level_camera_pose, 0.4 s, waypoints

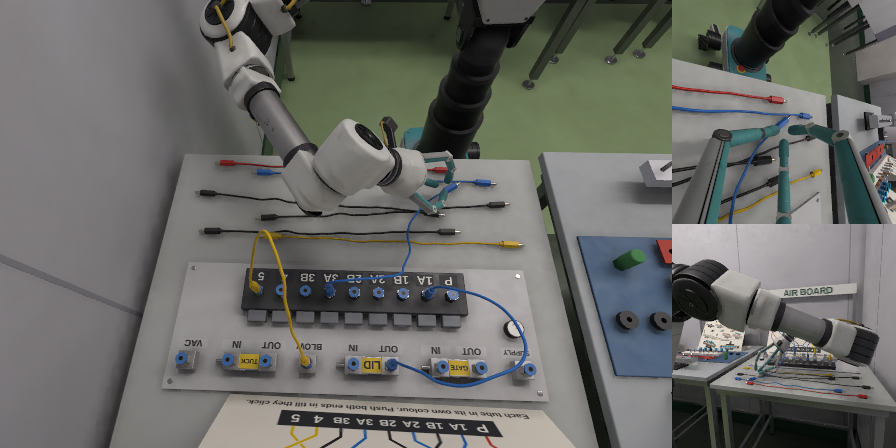R 199 609 373, 63 72 28, 73 -44 -52, 15, tips 0 -14 199, 12 7 199, -12 7 200. Base. Camera 654, -1 90 43, 100 1 0
R550652343563572528573456448015t500500500i500500500m500500500 B500500500

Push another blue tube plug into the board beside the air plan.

R550655344564571528572456446015i500501500
